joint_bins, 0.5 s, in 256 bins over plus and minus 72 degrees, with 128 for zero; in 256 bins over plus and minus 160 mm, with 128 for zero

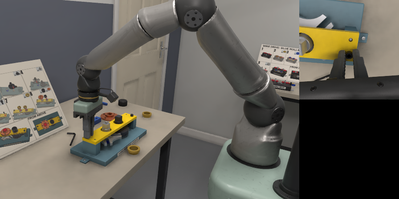R joints -48 41 -38 97 32 53 167, 548 193 947, -1 1 -100, -16 99 2, 12. Torso joints 545. Camera 52 833 1360, 38 -86 -33, -90 -43 8

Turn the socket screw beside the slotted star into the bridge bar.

128 128 128 128 128 128 128 47 128
